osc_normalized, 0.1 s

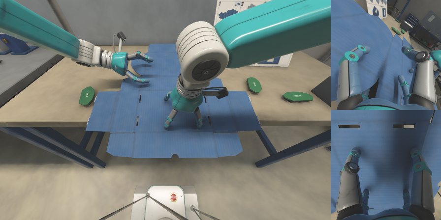R 385 -55 820, 24 0 -97, -69 70 -17, 126, tips 0 -73 123, 73 0 123, 0 73 124, -73 0 123. L 556 73 872, 8 -94 -33, -23 -34 91, 90, tips 0 52 124, 52 0 123, 0 -51 123, -52 0 124. Base. Head 0 50. Camera 153 0 1106, 64 0 -77, 0 -100 0

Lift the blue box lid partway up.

[0.000, 0.000, 0.000, 0.000, 0.000, 0.000, -1.00, 0.000, 0.000, 0.000, 0.000, 0.000, 0.000, 0.000, 0.000, 0.000, 0.000, 0.000, 0.000, -0.001, -0.004, -0.001, 0.000, 0.000, 0.000, -0.43, 0.000, 0.000, 0.000, 0.000, 0.000, 0.000, 0.000, 0.000, 0.000, 0.000, 0.000, 0.000, 0.000, 0.000, 0.000, 0.000, 0.000]
